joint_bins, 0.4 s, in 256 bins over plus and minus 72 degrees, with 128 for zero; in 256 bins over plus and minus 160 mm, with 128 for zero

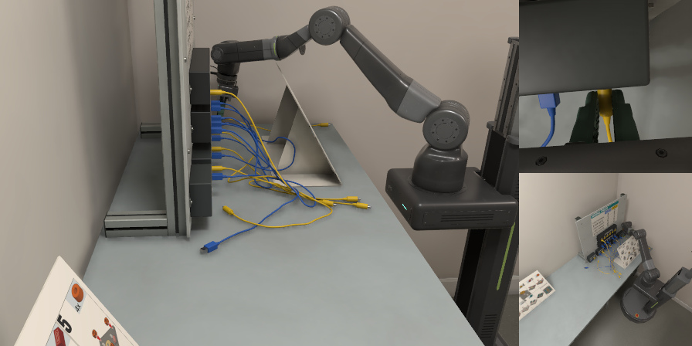R joints 28 62 38 5 71 -29, 689 -391 74, 18 0 -98, 0 -100 0, 12. Torso joints 437. Base. Camera 714 1318 613, -9 -91 -40, -100 9 2

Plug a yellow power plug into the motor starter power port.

127 131 123 128 130 129 0 128 128 128 128
